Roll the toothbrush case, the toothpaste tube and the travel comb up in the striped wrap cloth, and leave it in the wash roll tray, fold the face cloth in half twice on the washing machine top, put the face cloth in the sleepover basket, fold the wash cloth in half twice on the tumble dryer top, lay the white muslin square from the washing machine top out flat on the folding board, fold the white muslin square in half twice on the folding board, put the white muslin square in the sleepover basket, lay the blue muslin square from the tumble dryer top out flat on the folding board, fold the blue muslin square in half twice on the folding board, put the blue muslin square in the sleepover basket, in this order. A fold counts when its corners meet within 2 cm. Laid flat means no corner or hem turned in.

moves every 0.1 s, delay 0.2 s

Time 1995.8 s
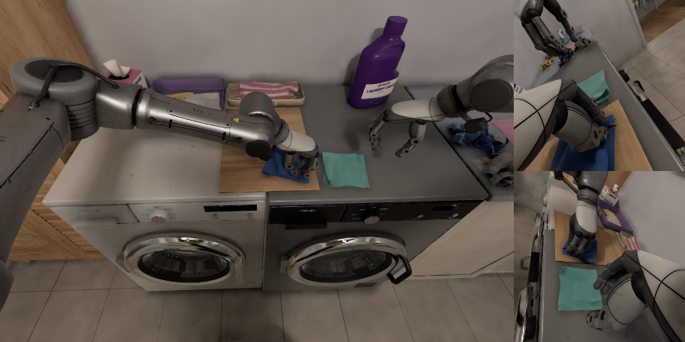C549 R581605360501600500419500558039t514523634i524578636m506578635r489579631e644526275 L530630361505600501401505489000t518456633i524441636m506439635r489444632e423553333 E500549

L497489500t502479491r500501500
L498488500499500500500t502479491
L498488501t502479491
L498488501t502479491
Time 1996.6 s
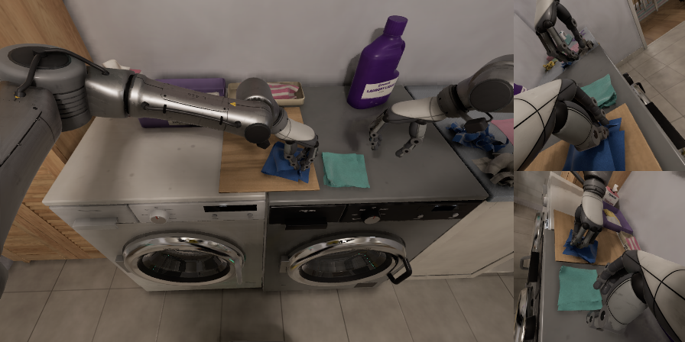C549 R581605360500600500419500558039t514523634i524578636m506578635r489579631e644526275 L529623363505600500401505489000t518455633i525441635m507439636r489446631e421548332 E500549

Lt502479491
Lt502479491m499509496
Lt502479491
L499498500t502479491
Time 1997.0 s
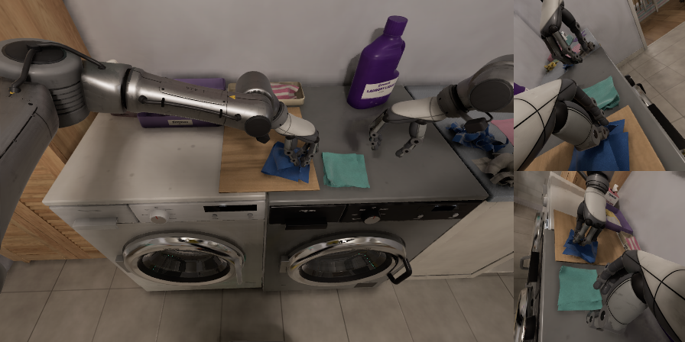C549 R581605360501600500419500558039t514523634i524578636m506578635r489579631e644526275 L529620363505600500401505489000t518455633i524440636m507439635r489446631e421546332 E500549

L498494505501499500500t502479491
L497489510t502479491r500501500
L496486512500498500500t502479491
L496486512t502479491
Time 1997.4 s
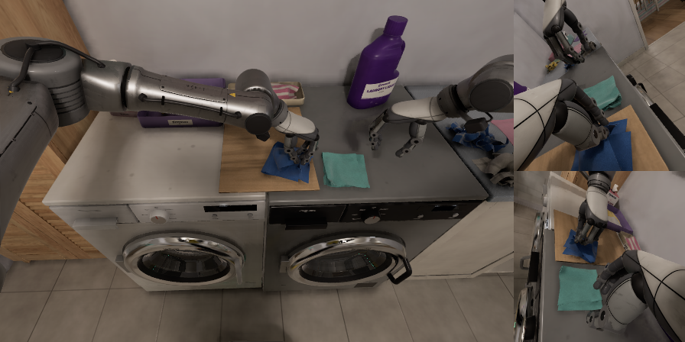C549 R581605360501600500419501558039t514523634i524578636m506578635r489579631e644526275 L528619365505600501401505488000t518455633i524441636m506440635r489446631e421546332 E500549

L496487512500499500500t502479491
L496487512500498500500t502479491e505492501
L496487512t502479491e505493501
L496486513501498500500t502479491
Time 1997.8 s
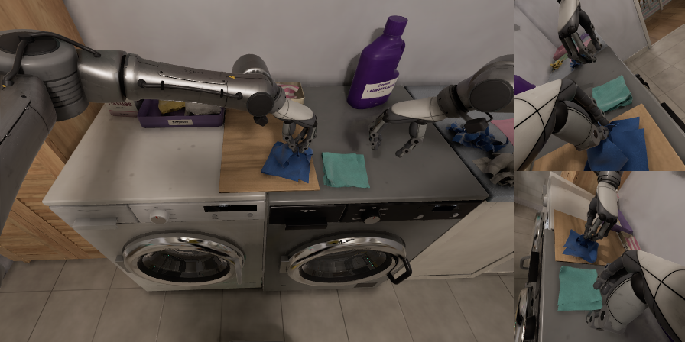C549 R581605360501600500419501558039t514523634i524578636m506578635r489579631e644526275 L527614371505600500401505487000t518455633i524441636m506440635r489446631e422544332 E500549

L496487512t502479491
L495487513t502479491
L496490514500499500500t502479491
L496494516500498500500t502479491
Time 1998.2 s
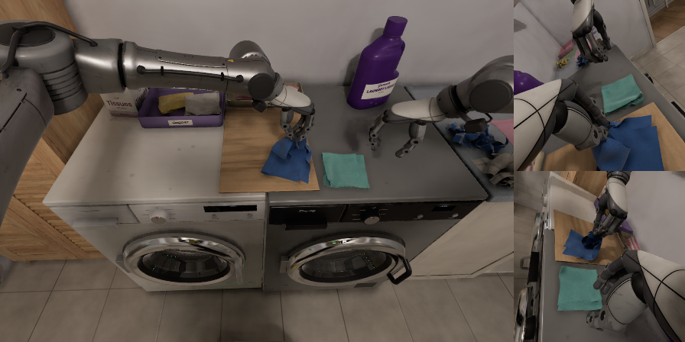C549 R581605360501600500419500558039t514523634i524578636m506578635r489579631e644526275 L526609377505600501401505484000t518455633i524441636m506440635r489446631e422541332 E500549

L497495517501498500500t502479491
L497495516501498500500t502479491
L497495516t502479491
L496495516500498500500t502479491
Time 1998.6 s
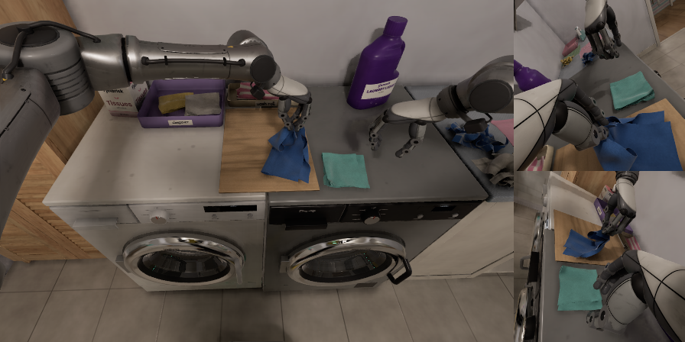C549 R581605360501600500419501558039t514523634i524578636m506578635r489579631e644526275 L525606384505600501402505482000t518455633i524441636m506440635r489446631e424541333 E500549

L496495517t502479491
L497495517t502479491
L497497516501498500500t502479491
L496499516t502479491
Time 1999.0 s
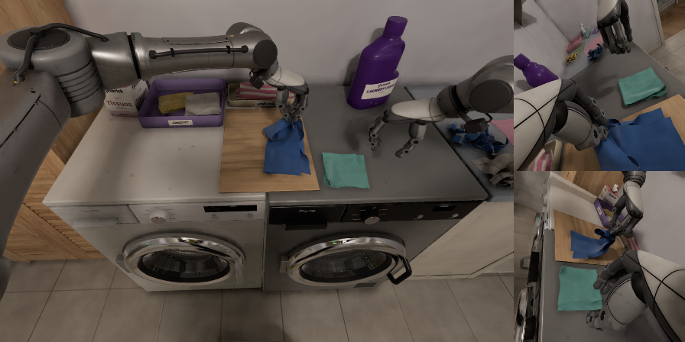C549 R581605360501600500419501558039t514523634i524578636m506578635r489579631e644526275 L524604392505600501402505480000t518455633i524441636m506440635r489446631e427543333 E500549

L497502516501498500500t502479491e516505503
L498505516t502479491e518506503
L498506516500498500500t502479491
L498506516t502479491
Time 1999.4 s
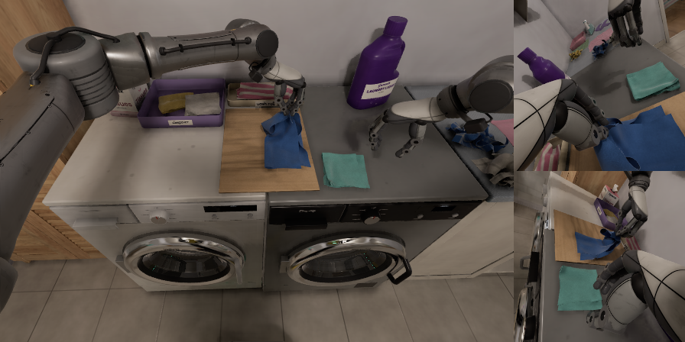C549 R581605360501600500419501558039t514523634i524578636m506578635r489579631e644526275 L523605399505600501403505478000t518455633i524441636m506440635r489446631e432544334 E500549

L498505516501499500500t502479491
L498505516501498500500t502479491
L497505516t502479491
L498505514t502479491
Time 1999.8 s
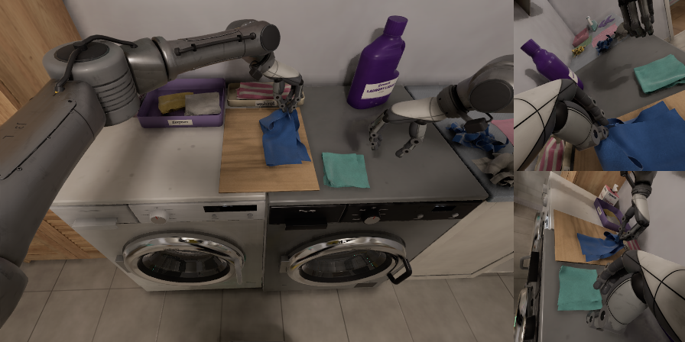C549 R581605360501600500419501558039t514523634i524578636m506578635r489579631e644526275 L522608407505600501403505476000t518455633i524441636m506440635r489446631e439547334 E500549

L498503507501499500500t502479491
L499500501t502479491
Lt502479491
Lt502479491
